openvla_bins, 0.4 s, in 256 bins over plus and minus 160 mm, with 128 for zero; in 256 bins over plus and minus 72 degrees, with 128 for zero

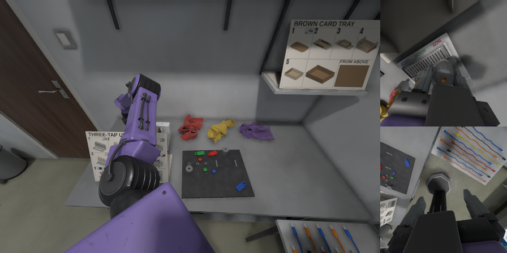R 371 207 202, 0 70 71, 60 57 -56, 94. L -356 18 881, 0 71 71, -73 -48 48, 51. Base. Head 53 45. Camera 782, 0 -70 -71

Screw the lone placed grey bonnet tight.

128 128 128 128 128 128 255 127 128 128 128 125 125 86 128 128 128 128 128
